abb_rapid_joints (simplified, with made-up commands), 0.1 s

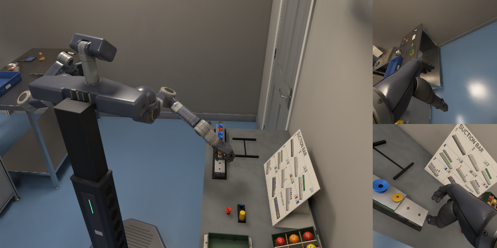R joints -1 73 111 112 -35 -55 -55, 271 -543 969, 2 1 -100, 28 -96 -1, 44, tips 15 17 124, 24 77 126, 6 77 125, -10 40 66, -22 39 60. L joints 85 76 -60 109 56 -97 43, 425 451 1184, 0 -1 -100, -82 -57 0, 96, tips 15 12 123, 21 -106 124, 4 -106 125, -13 -107 122, -28 -104 102. Torso joints 691. Base. Camera -927 -802 2023, 77 30 -56, 35 -94 -2
T_ROB_R: MoveAbsJ [-1.4,72.5,110.6,112.1,-35.0,-54.7,-54.8], v10, fine, tool0;
T_ROB_R: g_MoveTo 44.3;
T_ROB_R: Set_thumb [15.2,17.3,124.5];
T_ROB_R: Set_index [23.6,76.7,125.5];
T_ROB_R: Set_middle [6.3,76.5,125.3];
T_ROB_R: Set_ring [-10.3,40.2,66.0];
T_ROB_R: Set_little [-21.7,38.7,59.6];
T_ROB_L: MoveAbsJ [84.8,76.0,-59.9,108.9,56.1,-97.3,43.4], v10, fine, tool0;
T_ROB_L: g_MoveTo 96.0;
T_ROB_L: Set_thumb [15.1,12.0,123.1];
T_ROB_L: Set_index [21.1,-105.7,124.2];
T_ROB_L: Set_middle [4.0,-106.2,125.3];
T_ROB_L: Set_ring [-12.5,-106.9,121.5];
T_ROB_L: Set_little [-28.1,-104.4,102.2];
Set_torso [691.0];
Set_base [0.0,0.0,0.0];

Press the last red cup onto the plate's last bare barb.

T_ROB_R: MoveAbsJ [5.8,70.2,110.9,112.9,-32.1,-56.1,-56.3], v400, fine, tool0;
T_ROB_R: g_MoveTo 44.1;
T_ROB_R: Set_thumb [15.3,16.6,123.6];
T_ROB_R: Set_index [23.8,77.1,124.7];
T_ROB_R: Set_middle [6.2,76.8,125.1];
T_ROB_R: Set_ring [-10.3,40.2,65.9];
T_ROB_R: Set_little [-21.4,38.7,59.6];
T_ROB_L: MoveAbsJ [84.7,76.2,-59.8,108.8,56.3,-97.5,43.5], v10, fine, tool0;
Set_torso [689.9];
